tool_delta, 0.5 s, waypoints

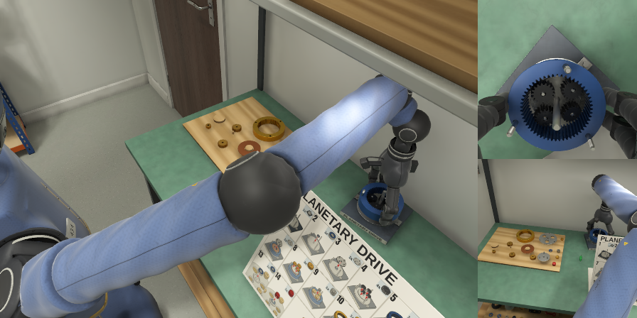R 373 778 610, 1 100 1, 13 -1 99, 106, tips 0 -66 177, 15 62 178, -15 62 178. Base. Camera 844, -1 71 71, 100 2 0

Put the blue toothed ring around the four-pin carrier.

R500500511501501500485t500526499i500480500m500479500 B500500500
